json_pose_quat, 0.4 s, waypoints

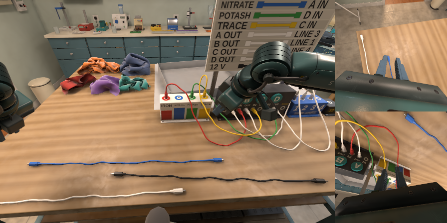R 480 -192 1013, 46 12 -88, -61 76 -22, 22. L 404 399 1017, 22 53 -82, 91 -41 -2, 22. Base. Camera 115 -5 1300, 78 -4 -62, -6 -100 0
{"right": {"position": [0.480, -0.192, 1.013], "rotation": [0.246, -0.343, 0.906, -0.027], "gripper": 0.022}, "left": {"position": [0.404, 0.399, 1.017], "rotation": [0.171, -0.803, -0.514, -0.248], "gripper": 0.022}, "base": [0.000, 0.000, 0.000]}

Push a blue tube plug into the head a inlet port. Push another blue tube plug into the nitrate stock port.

{"right": {"position": [0.449, -0.188, 0.991], "rotation": [0.092, -0.488, 0.863, -0.089]}, "left": {"position": [0.409, 0.406, 0.993], "rotation": [0.199, -0.759, -0.569, -0.248]}}
